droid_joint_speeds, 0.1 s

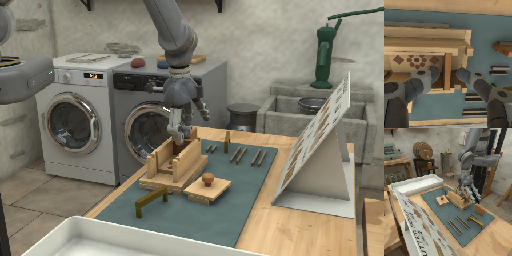R joints -16 37 -13 117 20 31 -97, 539 59 107, 3 7 -100, 34 94 8, 25, tips 0 -25 176, 30 124 157, 0 23 178, -30 124 157. Torso joints 863. Base. Camera 570 -1037 502, 0 95 -32, 100 0 -1

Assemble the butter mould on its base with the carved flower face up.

[-0.44, -0.19, -0.35, 0.00, 0.00, 0.24, 0.76, 0.83, 0.000, 0.000, 0.000, 0.000, 0.000, 0.000, 0.000, 0.000, 0.000, 0.000, 0.000, 0.000, -0.001, 0.000, 0.000, 0.00]
